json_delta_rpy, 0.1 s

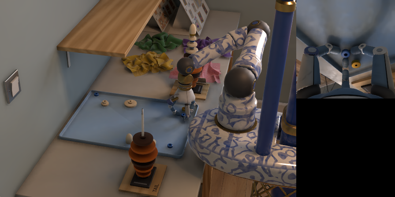R 305 -180 3, 0 0 -100, 50 -86 0, 28, tips 0 -22 132, 19 11 132, -19 11 132. Base. Camera -99 1492 1184, 27 -80 -54, -95 -32 -1

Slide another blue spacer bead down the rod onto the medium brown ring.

{"arm": {"position": {"x": -0.3, "y": -0.4, "z": 1.5}}}
